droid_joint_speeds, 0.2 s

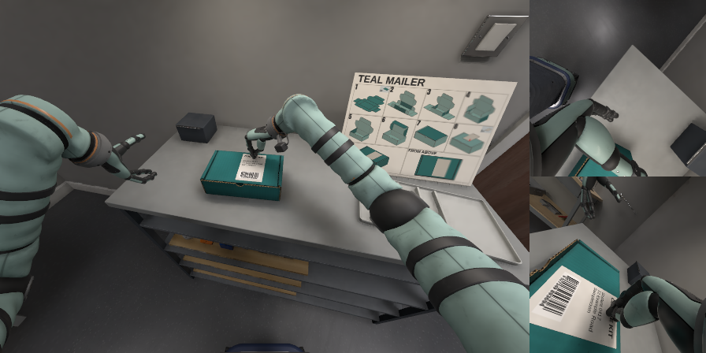R joints 81 23 -32 68 91 -84 7, 647 33 918, 7 12 -99, 46 88 14, 0, tips 11 42 102, 17 37 103, 3 39 103. L joints 48 53 4 119 113 -138 -105, 558 300 986, 91 -25 -34, 33 -9 94, 81, tips 12 10 103, 17 -85 105, 3 -90 105. Torso joints 155. Base. Head 0 31. Camera 210 1 1268, 70 0 -71, 0 -100 0

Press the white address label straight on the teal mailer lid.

[0.00, 0.00, 0.00, 0.00, 0.00, 0.00, 0.00, 1.00, 0.000, 0.000, 0.000, 0.000, 0.000, 0.000, 0.000, 0.000, 0.000, 0.01, 0.00, 0.00, -0.01, 0.00, 0.00, -0.01, 0.00, 0.000, 0.000, 0.000, 0.000, 0.000, 0.000, 0.000, 0.000, 0.000, 0.000, 0.000, 0.000, 0.00, 0.00, 0.00]
